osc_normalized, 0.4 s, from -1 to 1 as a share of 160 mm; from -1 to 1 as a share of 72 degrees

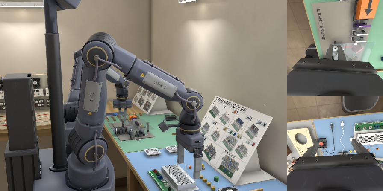R 360 -369 161, 0 0 -100, 0 100 0, 110. L 367 557 63, 0 -1 -100, 99 -14 0, 16. Base. Camera -62 -1230 605, 29 93 -21, 95 -30 0

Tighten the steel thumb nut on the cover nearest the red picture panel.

[-0.001, 0.002, 0.001, 0.000, 0.000, 0.000, -1.00, 0.004, -0.005, 0.000, -0.004, 0.005, -0.259, 0.52, 0.000, 0.000, 0.000]
